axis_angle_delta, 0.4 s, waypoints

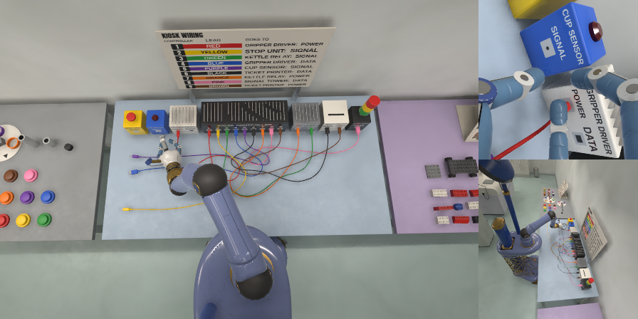R 589 352 90, 84 35 -41, 52 -72 46, 29, tips 0 -23 147, 19 11 146, -19 12 146. Base. Camera 189 39 1264, 26 0 -97, -3 -100 0

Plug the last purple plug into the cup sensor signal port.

position: -2.2 4.1 -0.3; rotation: -0.13 0.16 0.98 26.1; gripper: 3.1; thumb: 0.0 -0.1 0.0; index: 0.1 0.1 0.1; middle: -0.1 0.0 0.1
base: 0.0 0.0 0.0
